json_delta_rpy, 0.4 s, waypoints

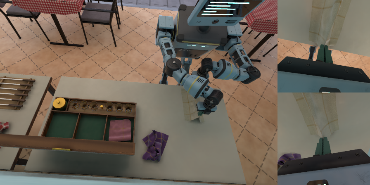R 631 28 107, 8 0 -100, 0 100 0, 2. L 383 25 107, 6 0 -100, 0 -100 0, 2. Base. Camera 1031 -432 1022, -50 3 -86, -5 100 6

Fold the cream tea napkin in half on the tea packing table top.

{"right": {"position": {"x": 0.5, "y": 20.8, "z": 31.7}, "rotation": {"roll": 0.0, "pitch": 0.6, "yaw": 0.0}, "grip": 0.00}, "left": {"position": {"x": 0.8, "y": 22.3, "z": 32.3}, "rotation": {"roll": 0.1, "pitch": 0.1, "yaw": 0.0}, "grip": 0.00}, "base": {"forward": 0.1, "left": 0.0, "turn_left": 0.0}}
